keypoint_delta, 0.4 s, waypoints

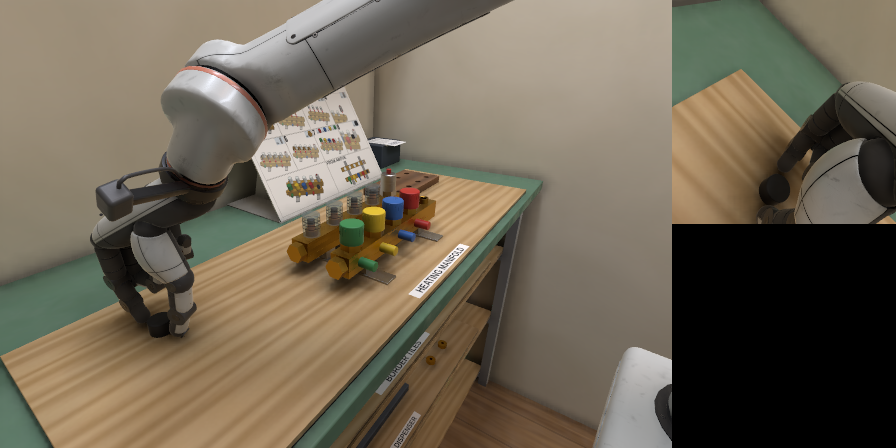R -229 291 376, 0 100 0, -91 0 41, 24, tips 21 35 176, 21 99 178, 9 62 105, -14 57 94, -30 55 84. Base. Camera 321, -1 41 91, 100 2 0

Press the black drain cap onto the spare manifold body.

R500500500478501510522501490t501507500i500490499m500501500r500500500l500500500 B500500500
